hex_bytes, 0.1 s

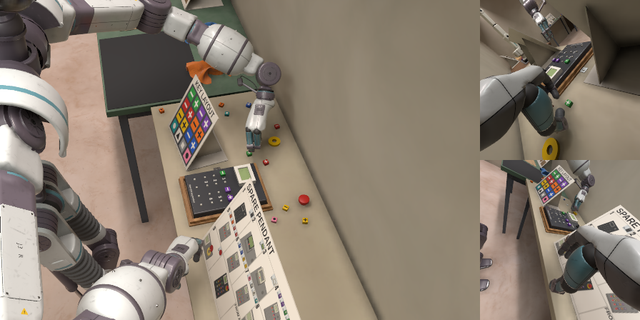R -135 1217 699, 2 100 6, 37 -6 93, 70, tips 21 13 153, 30 103 155, 6 104 155. L 70 1277 1225, 2 99 -15, 21 15 97, 15, tips 24 -34 133, 26 -83 135, 9 -55 93. Base. Camera 2094, 1 74 67, 100 -1 0

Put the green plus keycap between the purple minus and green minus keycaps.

80080080080080080069A8008008008008008008008008007F27E47F983A72C962E07800800800800800800800800800800800800
